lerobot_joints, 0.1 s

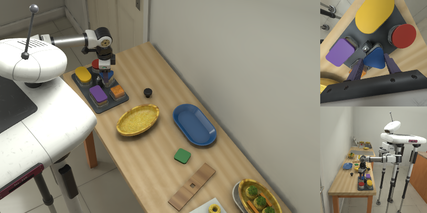R joints -95 104 90 119 78 84 17, 586 242 74, -1 0 -100, 64 77 -1, 58. Torso joints 606. Base. Camera -113 -763 1418, 45 42 -79, 73 -69 5
{"j1.pos": -95.1, "j2.pos": 103.5, "j3.pos": 90.0, "j4.pos": 118.9, "j5.pos": 77.8, "j6.pos": 83.7, "j7.pos": 16.6, "grip.pos": 53, "t1.pos": 606.3, "forward.pos": 0.0, "left.pos": 0.0, "turn_left.pos": 0.0}

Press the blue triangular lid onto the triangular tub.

{"j1.pos": -95.1, "j2.pos": 103.2, "j3.pos": 90.6, "j4.pos": 119.3, "j5.pos": 78.8, "j6.pos": 83.0, "j7.pos": 16.2, "grip.pos": 40, "t1.pos": 606.4, "forward.pos": 0.0, "left.pos": 0.1, "turn_left.pos": 0.0}
